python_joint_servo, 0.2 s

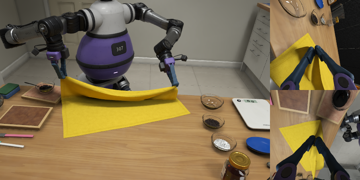R joints 80 82 -61 101 95 -107 -20, 410 -492 913, 1 6 -100, -64 77 4, 2. L joints 82 6 -88 70 -145 47 139, 697 -77 849, 77 -35 -53, 40 -38 83, 1. Torso joints 85. Camera 1231 -802 1356, -64 56 -53, 65 76 2
right.servo_j([1.394, 1.426, -1.072, 1.760, 1.659, -1.867, -0.347])
right.gripper.move(0.002)
left.servo_j([1.426, 0.105, -1.543, 1.219, -2.528, 0.827, 2.422])
left.gripper.move(0.001)
torso.move(0.085)

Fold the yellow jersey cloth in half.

right.servo_j([1.425, 1.378, -1.149, 1.657, 1.603, -1.824, -0.300])
right.gripper.move(0.000)
left.servo_j([1.417, 0.088, -1.547, 1.172, -2.524, 0.798, 2.407])
left.gripper.move(0.000)
torso.move(0.082)
